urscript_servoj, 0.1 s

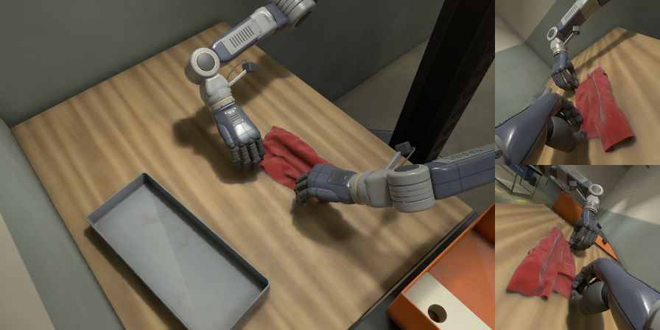R joints 9 60 -32 31 78 -80 -87, 617 -49 834, 1 25 -97, 4 97 25, 4, tips 17 41 121, 21 59 124, 4 62 124, -13 58 122, -28 61 109. L joints 42 53 -70 68 91 -61 -60, 569 118 838, 8 -23 -97, -37 90 -24, 14, tips 17 -34 123, 21 -63 126, 4 -64 125, -12 -64 122, -28 -66 110. Torso joints 553. Base. Camera 927 405 1574, -32 -49 -81, -80 60 -5
servoj([0.1489, 1.0391, -0.5567, 0.5437, 1.3672, -1.4001, -1.5127]) # right
rq_move(244) # right
set_thumb([0.017, 0.041, 0.121]) # right
set_index([0.021, 0.059, 0.124]) # right
set_middle([0.004, 0.062, 0.124]) # right
set_ring([-0.013, 0.058, 0.122]) # right
set_little([-0.028, 0.061, 0.109]) # right
servoj([0.7350, 0.9278, -1.2162, 1.1900, 1.5935, -1.0695, -1.0465]) # left
rq_move(217) # left
set_thumb([0.017, -0.034, 0.123]) # left
set_index([0.021, -0.063, 0.126]) # left
set_middle([0.004, -0.064, 0.125]) # left
set_ring([-0.012, -0.064, 0.122]) # left
set_little([-0.028, -0.066, 0.110]) # left
set_torso([0.553])
set_base([0.000, 0.000, 0.0000])

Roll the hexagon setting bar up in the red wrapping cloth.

servoj([0.1528, 1.0591, -0.5511, 0.4955, 1.3738, -1.4296, -1.5639]) # right
rq_move(208) # right
set_thumb([0.015, 0.029, 0.124]) # right
set_index([0.021, 0.063, 0.125]) # right
set_middle([0.004, 0.064, 0.125]) # right
set_ring([-0.013, 0.064, 0.122]) # right
set_little([-0.028, 0.065, 0.109]) # right
servoj([0.7322, 0.9335, -1.1979, 1.1430, 1.6241, -1.1071, -1.1146]) # left
rq_move(183) # left
set_thumb([0.012, -0.022, 0.125]) # left
set_base([0.000, 0.000, 0.0002])
